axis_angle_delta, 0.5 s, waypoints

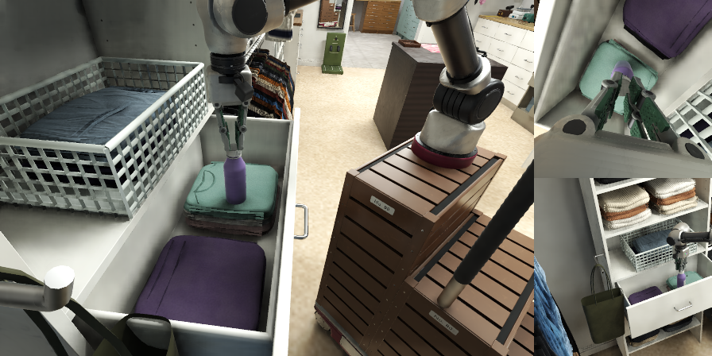R 475 572 1028, 0 0 -100, 45 89 -1, 15. Camera 11 855 1321, 62 -51 -59, -62 -78 3

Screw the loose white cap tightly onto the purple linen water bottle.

position: 0.1 -0.3 -3.3; rotation: 0.02 -0.01 -1.00 11.8
